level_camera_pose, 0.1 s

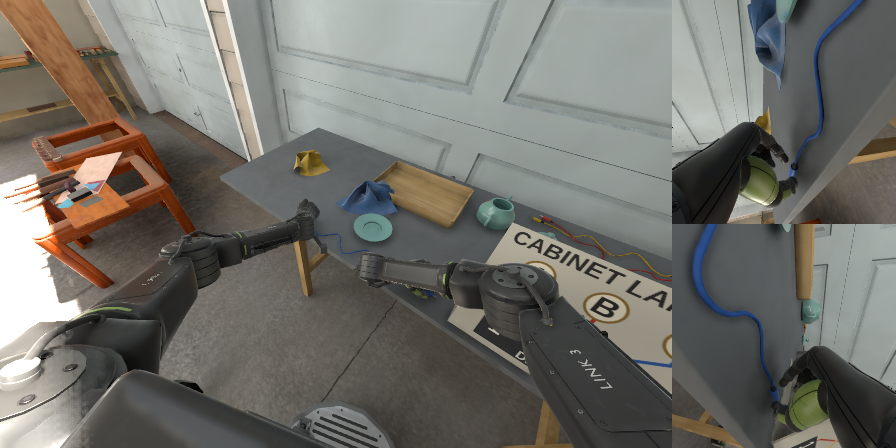R 266 625 339, 63 67 -40, 60 -8 80, 11, tips 15 28 124, 15 65 125, 6 43 74, -10 40 66, -21 39 59. L -132 624 635, -56 67 49, -59 8 -80, 11, tips 15 -28 124, 15 -65 125, 6 -44 75, -10 -40 67, -22 -39 60. Base. Head 17 46. Camera 644, 0 72 70, 100 0 0
R567656335563567460560492580011t500500500i500500500m500500500r500500500l500500500 L467656409444567549441508420011t500500500i500500500m500500500r500500500l500500500 B500500500 E500500

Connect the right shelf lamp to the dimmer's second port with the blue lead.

R566658335563567460560492580011 L467658409444567549441509420011
